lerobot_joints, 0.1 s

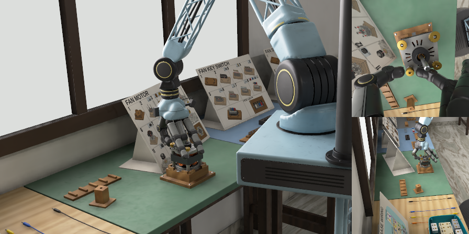R joints 48 40 27 119 -36 29 -142, 567 -245 920, 0 0 -100, -84 54 0, 24, tips 0 -25 158, 30 124 157, 0 22 160, -30 121 160. Torso joints 580. Base. Camera -184 1257 1524, 42 -86 -29, -90 -42 -6
{"j1.pos": 47.9, "j2.pos": 39.6, "j3.pos": 26.9, "j4.pos": 118.9, "j5.pos": -35.6, "j6.pos": 29.5, "j7.pos": -141.8, "grip.pos": 16, "thumb_x.pos": 0.0, "thumb_y.pos": -25.3, "thumb_z.pos": 158.0, "index_x.pos": 30.3, "index_y.pos": 124.4, "index_z.pos": 156.9, "middle_x.pos": 0.0, "middle_y.pos": 22.5, "middle_z.pos": 159.6, "ring_x.pos": -30.3, "ring_y.pos": 121.1, "ring_z.pos": 160.2, "t1.pos": 580.2, "forward.pos": 0.0, "left.pos": 0.0, "turn_left.pos": 0.0}

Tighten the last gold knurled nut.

{"j1.pos": 47.9, "j2.pos": 39.5, "j3.pos": 26.9, "j4.pos": 118.9, "j5.pos": -35.5, "j6.pos": 29.4, "j7.pos": -141.7, "grip.pos": 11, "thumb_x.pos": 0.0, "thumb_y.pos": -20.8, "thumb_z.pos": 158.0, "index_x.pos": 30.3, "index_y.pos": 124.8, "index_z.pos": 156.6, "middle_x.pos": 0.0, "middle_y.pos": 19.0, "middle_z.pos": 160.6, "ring_x.pos": -30.3, "ring_y.pos": 124.3, "ring_z.pos": 157.0, "t1.pos": 580.2, "forward.pos": 0.0, "left.pos": 0.0, "turn_left.pos": 0.0}
